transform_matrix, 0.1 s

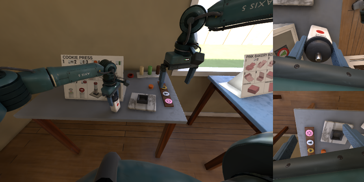R 396 -247 260, 0 0 -100, 0 100 0, 110. L 531 20 83, 0 1 -100, -83 55 1, 55. Base. Head -13 40. Camera 113 -19 487, 75 -17 -64, -22 -97 0
right matrix: -1.000 0.000 -0.001 0.396 0.000 1.000 0.001 -0.247 0.001 0.001 -1.000 0.260; gripper: 0.110
left matrix: -0.552 -0.834 -0.003 0.531 -0.834 0.552 0.008 0.020 -0.005 0.007 -1.000 0.083; gripper: 0.055
base: 0.000 0.000 0.000
head: -0.227 0.695

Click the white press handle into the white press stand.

right matrix: -1.000 0.000 0.000 0.395 0.000 1.000 0.000 -0.247 0.000 0.000 -1.000 0.261
left matrix: -0.573 -0.819 0.003 0.512 -0.819 0.573 -0.003 0.039 0.000 -0.004 -1.000 0.105; gripper: 0.049
